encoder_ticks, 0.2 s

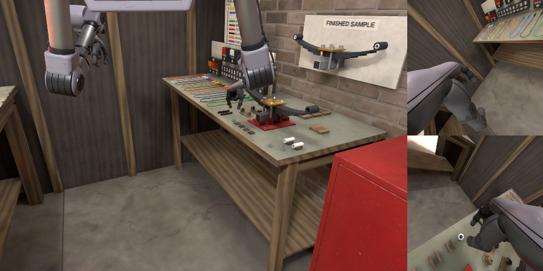R joints 5 16 89 44 -70 -52, 470 -297 942, 1 -1 -100, 67 74 0, 13, tips 15 27 124, 22 66 126, 5 43 74, -11 40 66, -27 38 60. L joints 1 10 129 8 -92 6, 441 299 1143, 0 0 -100, -100 1 0, 38, tips 15 -10 115, 24 -82 117, 5 -43 74, -11 -40 66, -27 -38 59. Torso joints 758. Base. Camera -770 -140 1353, 91 -1 -41, -1 -100 -1
2102,2232,3064,2553,1255,1451,13,15,27,124,22,66,126,5,43,74,-11,40,66,-27,38,60,2057,2161,3519,2141,996,2115,38,15,-10,115,24,-82,117,5,-43,74,-11,-40,66,-27,-38,59,758,0,0,2048

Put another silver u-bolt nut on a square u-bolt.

2120,2216,2969,2561,1309,1390,12,14,27,124,22,66,126,5,43,74,-11,40,65,-27,38,59,2057,2161,3518,2142,996,2116,38,16,-10,115,24,-82,117,5,-43,74,-11,-40,66,-27,-38,59,758,0,0,2048
